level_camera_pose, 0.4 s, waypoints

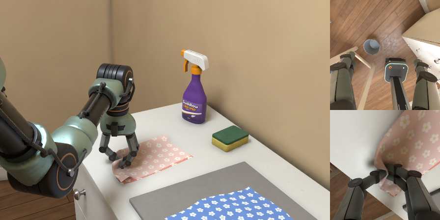R -106 603 882, 2 100 -1, 99 -2 -11, 0, tips 0 -6 142, 12 7 144, -12 7 144. L -558 525 1140, 0 100 0, 96 0 -28, 126, tips 0 75 145, 12 -74 147, -12 -74 147. Camera 1477, 1 45 89, 100 -2 0
R474651471502600499599498489000t500500500i500500500m500500500 L360631535500600500596500472126t500500500i500500500m500500500

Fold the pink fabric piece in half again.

R474650471502600499599498489000t500501500i500499500m500498500 L361631535
